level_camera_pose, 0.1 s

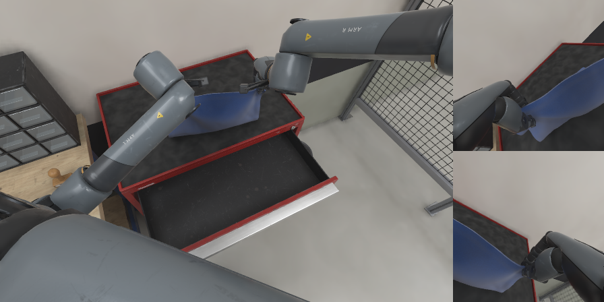R 94 481 524, -2 97 23, -10 -23 97, 0, tips 16 40 124, 24 51 125, 6 51 126, -13 48 121. L -146 504 476, 0 100 0, 27 0 -96, 0, tips 16 -37 124, 24 -49 125, 6 -50 125, -13 -47 121. Camera 1642, 0 84 54, 100 0 0
R524620381498597523490477597000t500500500i500500500m500500500r500500500 L464626369500600500527500404000t500500500i500500500m500500500r500500500

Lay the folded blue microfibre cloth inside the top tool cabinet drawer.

R523626381498597523490477597000t506538479i498476488m500486492 L463632369500600500527500404000t507461479i498522489m500511493
